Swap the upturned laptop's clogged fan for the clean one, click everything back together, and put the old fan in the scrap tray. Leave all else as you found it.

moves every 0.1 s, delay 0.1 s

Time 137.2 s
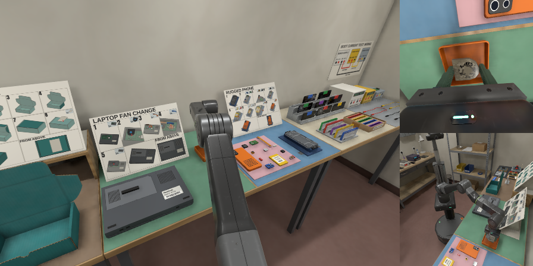C531 R512653466501600500541500409061e509573376

R499516499500497500500
R500514498500498501500
R500510498
R500507499501499500514
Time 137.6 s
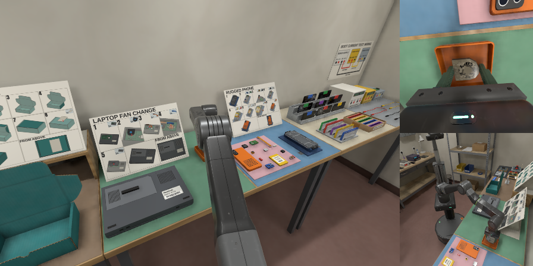C531 R511660466500600500544499410061e509575377

R500503499500500500511
R500500498500500500500
hold
hold
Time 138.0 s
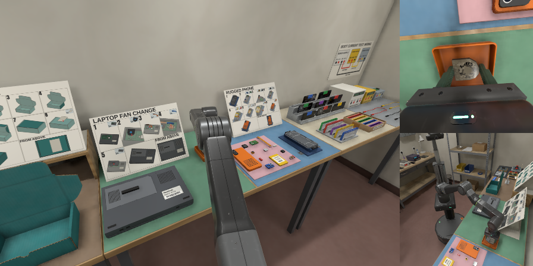C531 R511662466500600500544500410069e509576377

hold
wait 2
R500489499
R500478499
R500468498
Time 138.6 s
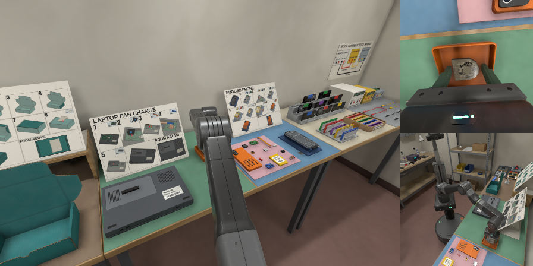C531 R511661466500600500545500411072e509575377

R501464495
R502462489
R502462482
R502466476
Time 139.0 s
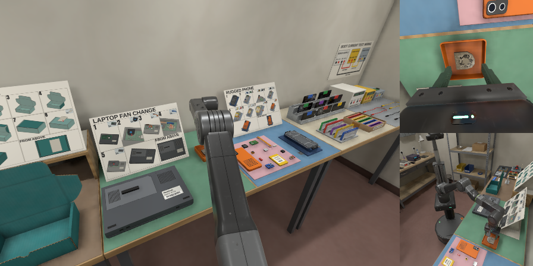C531 R511646464500600500545500411072e509568373

R502472472
R503478474
R503484480
R502491489
